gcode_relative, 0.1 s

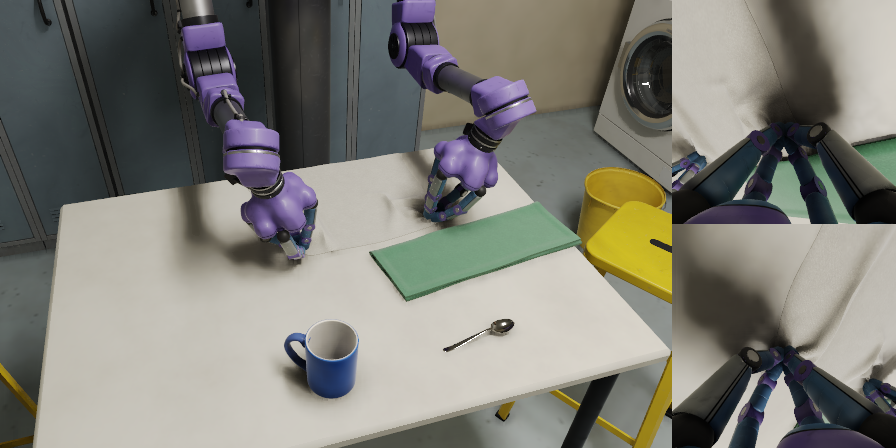R 530 -170 23, -19 30 -93, 25 93 25, 0, tips 0 -10 180, 10 0 184, -2 9 183, -15 2 180. L 523 130 23, -18 -33 -93, -31 91 -27, 2, tips 0 12 180, 9 1 183, 0 -10 183, -12 -2 181. Camera 1371 -391 769, -73 26 -63, 33 94 1

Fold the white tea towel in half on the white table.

T1 G91 G1 X0.0 Y0.0 Z0.0 A0.0 B0.0 C0.0 S0.0
T1 M100 (thumb) 0.0 10.7 -8.9
T1 M100 (index) -16.2 -0.4 -15.1
T1 M100 (middle) -0.2 -15.7 -15.7
T1 M100 (ring) 15.0 -0.4 -13.0
T2 G91 G1 X0.0 Y0.0 Z0.0 A0.0 B0.0 C0.0 S0.0
T2 M100 (thumb) 0.0 -7.9 -8.8
T2 M100 (index) -11.7 -0.1 -14.8
T2 M100 (middle) -0.5 12.9 -15.8
T2 M100 (ring) 12.1 -0.7 -15.3
